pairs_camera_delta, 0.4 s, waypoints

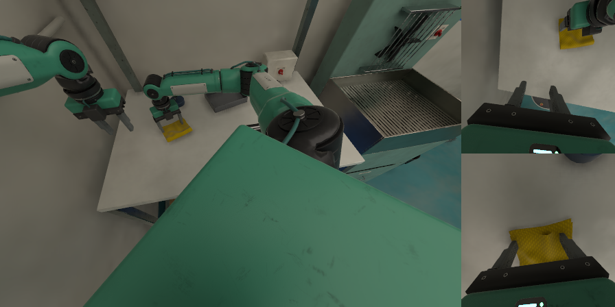R -289 -138 757, -1 55 84, 83 -46 31, 89. L -348 -79 483, 0 53 85, 97 -20 13, 50. Camera 584, 0 -53 -85

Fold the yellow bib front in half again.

R: position x=-1 y=-6 z=-9 rotation rx=-0.3 ry=-0.4 rz=+0.4 | L: position x=+0 y=+0 z=+1 rotation rx=-0.4 ry=+0.0 rz=+0.0
